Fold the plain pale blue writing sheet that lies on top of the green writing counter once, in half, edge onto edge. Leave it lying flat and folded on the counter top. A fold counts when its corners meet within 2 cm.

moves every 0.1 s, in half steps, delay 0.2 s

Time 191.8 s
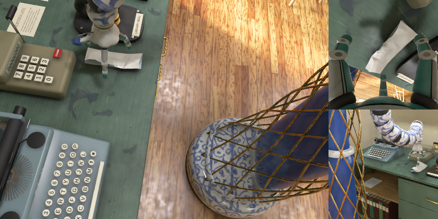C564 R476703394501600500501500600142t500418646i571541647m429541646e539629411

R499498495510494503500t500513500i490494499m511493500
R499498490515490502500t500512500i491495499m511493500
R499498490520486502500t500509500i490495500m511494500
R497498489522484501500t500506500i489494500m511494500
R498498487524484502500t500505500i489494500m511494500
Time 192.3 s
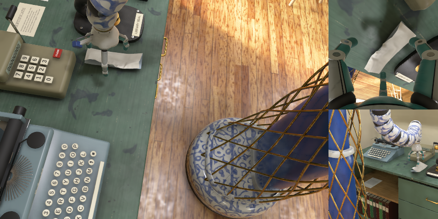C564 R476703393500600507496493600120t500432647i560534646m442533646e539629407

R499500486524484502500t500505500i490494500m511494500
R499500486526484503500t500506500i489494500m511494500
R498498487526482503500t500508500i489494500m511494500
R498498487525482505500t500509500i490494500m510494500
R497498489525484505500t500509500i490494500m510494500
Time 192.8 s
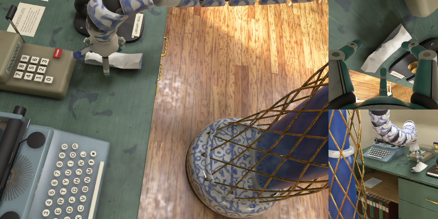C564 R475703392497597522485477596088t500441647i543525647m458524646e539629398

R497498489525484505500t500509500i491495500m504497500
R498498487524484507500t500509500i496497500m504497500
R498498487524482507500t500512500i497498500m503498500
R498502487524482507500t500508500i499500500m501500500
R498502487524484507500t500506499i490494498m509495498
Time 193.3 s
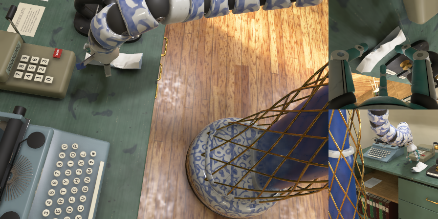C564 R474703391491593536477463590065t500454647i533519647m467519646e541630391

R500506488523484508500t500504500i499499500m501500500
R500508488523484508500t500508498i492495498m509495498
R500512488522482510500t500502500i504502501m497502501
R500514488522482510500
R499514490524482511500
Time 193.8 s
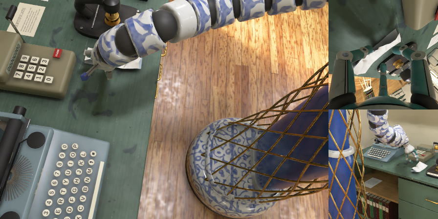C564 R473704389480585549468447579047t500466646i526515646m474515645e546634383

R499514490524484511500
R500516488524484511500
R500518488521484512500
R500518491519484511500
R501518494519486511500
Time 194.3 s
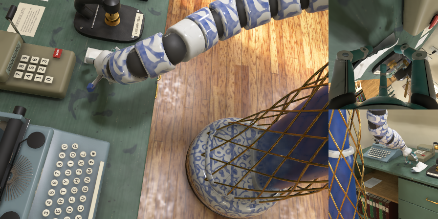C564 R472707387468575558464434566055t500464646i531518647m469518647e551639377

R501514494516488509500
R501510494511490509500
hold
hold
hold
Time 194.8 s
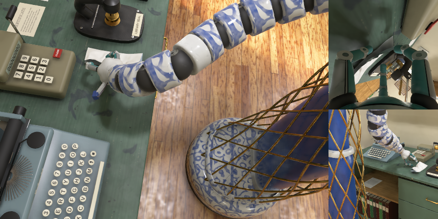C564 R472710387460567562464426556055t500464646i531518647m469518647e555644375

R501500498
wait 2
R499498506503498499500
R498498515506494501500
R494500527508492502500
R490500533509490505500
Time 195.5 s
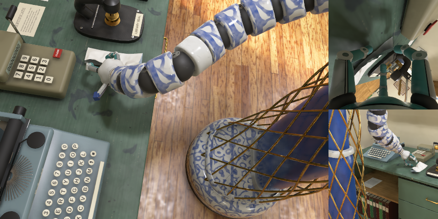C564 R472710387459566562464425556055t500464646i531518647m469518647e556644375

R485500538508490507500
R483498541506492506500
R482498540503492502500
R478500538502492501500
R477500535
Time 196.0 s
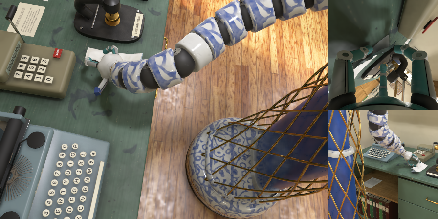C564 R469710394453562563463421549055t500464646i531518647m469518647e557646381

R477498533
R481498526500496500500
R485498519e491490508
hold
hold
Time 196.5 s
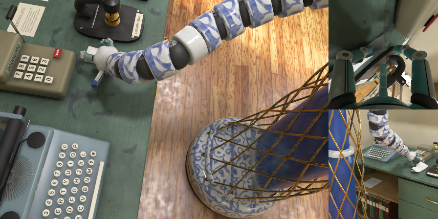C564 R464710400451562562461421548055t500464646i531518647m469518647e555645384

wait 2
R501498498
hold
Rt500505500i495497500m505497500
R504500498t500511500i489494500m510494500
R504502498t500511500i489494500m510494500
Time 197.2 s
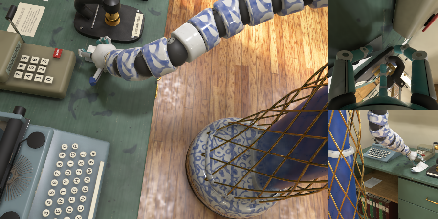C564 R463710401450562561461421548054t500465646i531517647m470518647e555644385

R505502496t500511500i489494500m511494500
R503504495t500511500i489494500m511494500
R503504495t500504499i494496498m506497498
R503504495t500513494i482490490m517490490
R505504496t500521488i473485481m526485481
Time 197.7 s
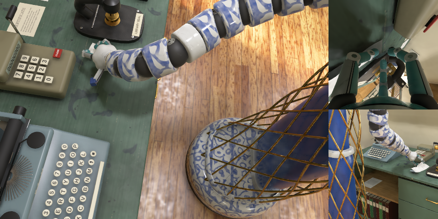C564 R463711401450562561461421548021t500481646i516509647m484510647e555644385

Rt500522488i474485481m525485482
R504504498t500515492i482490487m518490488
R505504496
R505504496t500515491i482489486m518489487
R505504496t500515491i482490486m518490487
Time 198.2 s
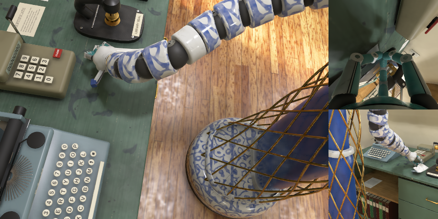C564 R464712400450562561461421547000t500490643i505503641m495503641e555645384

R505504496t500514492i483490488m517490488
Rt500513493i484491489m516491489
R505504496i485492490m515492490
Rt500512494i486493491m514493491
R502502497t500511495i488493492m512493492
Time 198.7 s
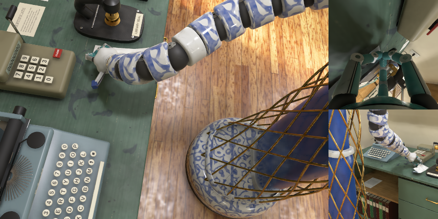C564 R464713400450562561461421547000t500490643i505502642m494503642e556646383

Rt500509495i489494493m511494493
Rt500508496i491495495m509495495
Rt500506497i493496496m507496496
Rt500505498i495497498m505497498
Rt500504498i496498498m504498498
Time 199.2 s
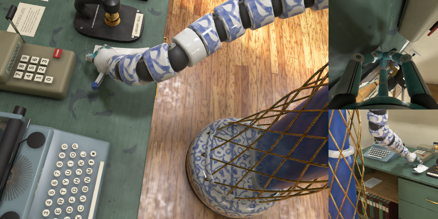C564 R464714400450562561461421548000t500490644i505503643m494503643e556646382

Rt500502499i498499499m502499499
Rt500501500i499500500m501500500
Rt500500501i502501501m499501501
R504492498502500501500t500499501i502502502m498502502
R504488498502500504500
R505482496504500505500i501501501
R503478495506500506500t500497501i504503502m496502502
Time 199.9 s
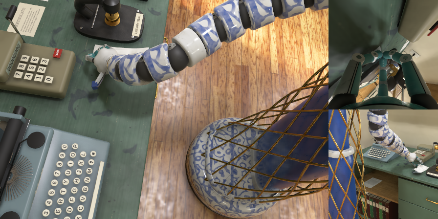C564 R465713400450561561461421547003t500489646i508504645m492504645e556646383

R503480495507500504500
R501484494
Rm499501500
Ri501500500
hold
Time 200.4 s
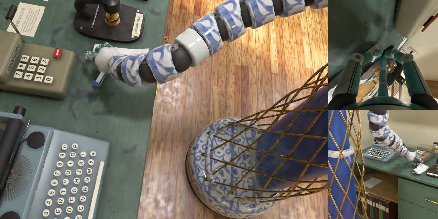C564 R465710399449558563463419545011t500486646i511507647m488506647e557646383

hold
hold
R503496499501500503500
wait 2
R501498498
hold
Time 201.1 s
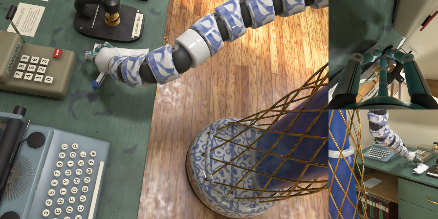C564 R465710399448557564464418544012t500486647i512507647m488507646e557646383

hold
Rt500489499i506504500m494504500
hold
Rt500488500m495503500
Rt500485501
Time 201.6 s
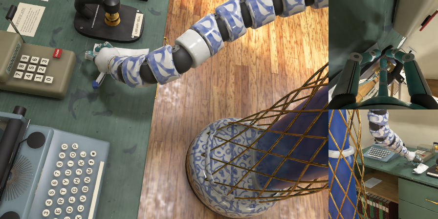C564 R465710399448557564464418544023t500478646i515509647m484509646e557646383

Rt500484501i501500500
Rt500486500
hold
hold
hold
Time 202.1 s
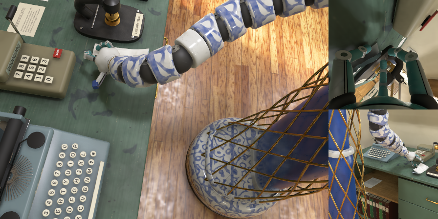C564 R465710399448557564464418544039t500459647i518510647m482510646e557646383

hold
R501494498
R501482498e500482500
R503462499e500464500
R503444499e499446502
R503432499e499438506
R501434498e498440503
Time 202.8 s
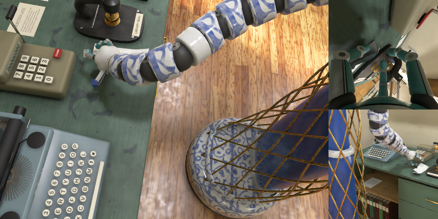C564 R465705399448557564464418544040t500457646i518510647m482510646e557642383

R501440498e499444502
R501444498e498448499
R503450499e499452497
R503464499e500458491
Re500474491
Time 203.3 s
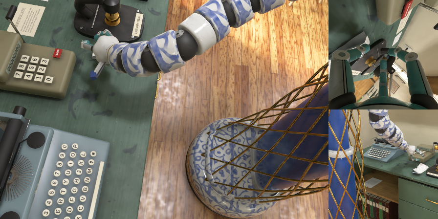C564 R465693399448557563464418544040t500457646i518510647m482510646e557630384

hold
hold
hold
R501496498498500499500t500501500i503502500m497502500
R509498500493496496500t500512500i505503500m495503500
R519500504489490491500
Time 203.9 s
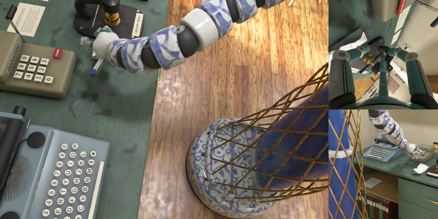C564 R465691399448557564464418544040t500457646i518510647m482511646e557627383

R529504510483482486500t500512500
R539506513479476481500t500501500i498499499m502498499
R545508514477472475500t500506497i489493495m511493495
R548508513476472473500t500502499i498499499m502499499
R549510512476470473500t500509498i493496497m507496497
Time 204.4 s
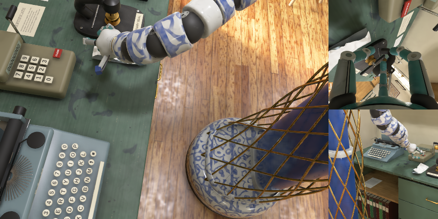C564 R469692400448567553453426548037t500469646i521512646m479512646e560624400

R550512513477470471500t500511497i490495495m510495495
R549512512477470471500t500500502i506504503m494504503e525482586
R546512512478470469500i510506504m490506504e523490573
R544512511478472469500i511506504e519492564
R543512509481470468500
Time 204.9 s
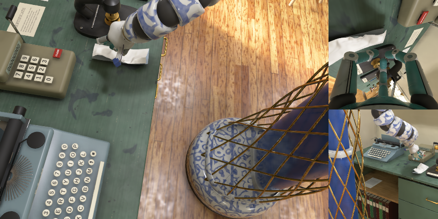C564 R478695402453581534433442547016t500480644i512507642m488507642e563620415

R544514511484470468500
R543516513484470468500
R544516511485472466500
R542516510487472467500
R542516508488472465500
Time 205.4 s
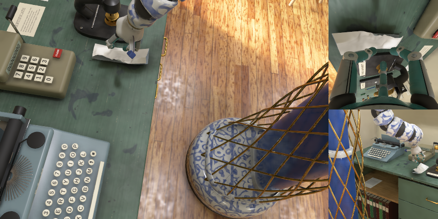C564 R487698404469594514413466536036t500474647i523513646m477513646e566618427

R541516505489472466500
R539516504491472467500
R536516505495476469500
R531514506496480475500
R524510502497486482500
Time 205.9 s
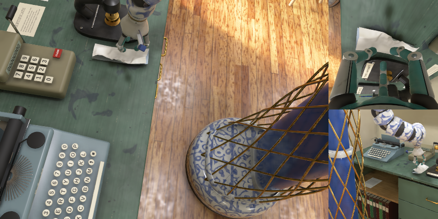C564 R496702405489599502403489520036t500474647i523513646m477513646e562618430

R514506499498490487500
hold
hold
R502498497
hold
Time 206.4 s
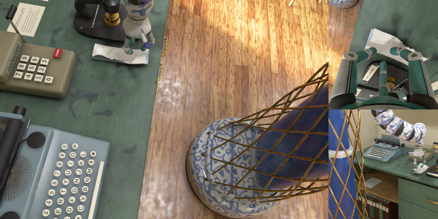C564 R500704406500600500401500512036t500474647i523513646m477513646e560618429

hold
R498504499500506496500
R493512500500512488500
R488522500499516478500
R487528502497520473500
